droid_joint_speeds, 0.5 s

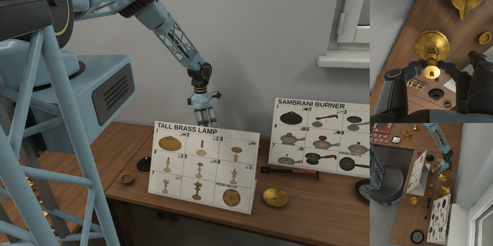R joints -6 89 -26 62 45 38 118, 834 -116 131, 0 0 -100, -88 -48 0, 25, tips 0 -25 175, 30 95 176, 0 24 178, -30 95 176. Torso joints 879. Camera -279 -336 805, 83 23 -50, 22 -97 -7

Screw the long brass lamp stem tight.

[-0.01, 0.00, -0.01, 0.01, 0.04, 0.00, 0.11, 0.93, 0.000, 0.000, 0.000, 0.000, 0.000, 0.000, 0.000, 0.000, 0.000, 0.000, 0.000, 0.000, 0.000]
